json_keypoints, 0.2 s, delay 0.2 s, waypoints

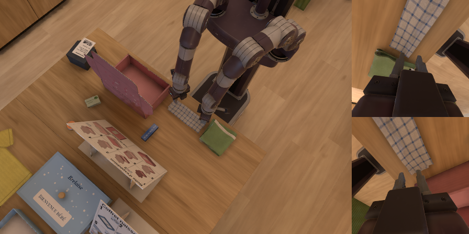R 453 -76 59, 0 0 -100, 94 -34 0, 33. L 452 94 58, 0 0 -100, -94 -34 0, 32. Base. Camera 968 264 1355, -31 -20 -93, -63 78 4
{"right": {"points": [453.1, -75.6, 179.1, 428.3, -66.7, 59.1, 477.8, -84.3, 59.0]}, "left": {"points": [452.8, 94.3, 177.9, 427.8, 85.0, 58.0, 477.0, 102.8, 57.8]}, "base": [0.0, 0.0, 0.000]}

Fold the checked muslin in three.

{"right": {"points": [460.5, -77.0, 176.4, 437.9, -60.3, 56.4, 482.4, -93.5, 56.3]}, "left": {"points": [458.4, 96.5, 175.2, 436.4, 79.6, 55.2, 480.4, 113.2, 55.2]}, "base": [-0.3, -0.4, 0.000]}
